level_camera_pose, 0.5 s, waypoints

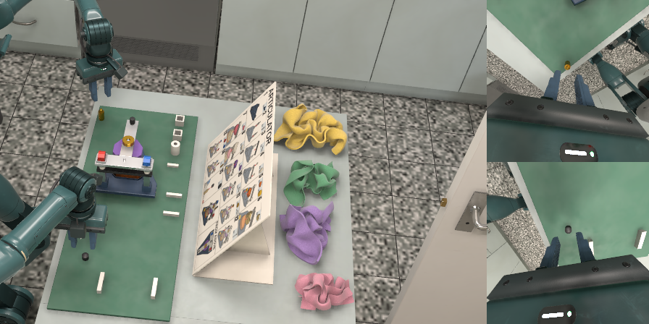R -220 1470 1022, 0 100 0, 100 0 -5, 32. L -234 1434 1477, 0 100 0, -84 0 -55, 28. Base. Camera 1543, 8 75 66, 99 -10 0
R445867506500600500600500495032 L442859619500600500416500445028 B500500500

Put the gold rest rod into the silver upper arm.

R445868506 L441869620500600500417500445028
